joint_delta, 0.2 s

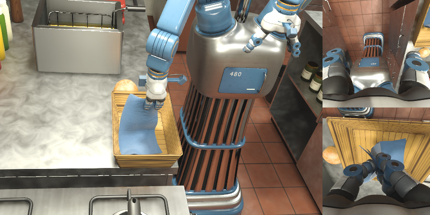R joints 4 44 -33 85 1 54 -28, 462 -413 145, -15 0 -99, 99 0 -15, 0, tips 0 -12 116, 16 8 120, -17 9 120. L joints -49 39 -18 84 -6 69 126, 441 -78 338, 0 0 -100, 0 -100 0, 115, tips 0 72 116, 15 -71 117, -15 -71 117. Torso joints 319. Camera 1312 -578 825, -76 17 -63, 12 98 12

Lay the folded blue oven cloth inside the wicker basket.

R511520498523494484498500t500512492i499490495m502490495
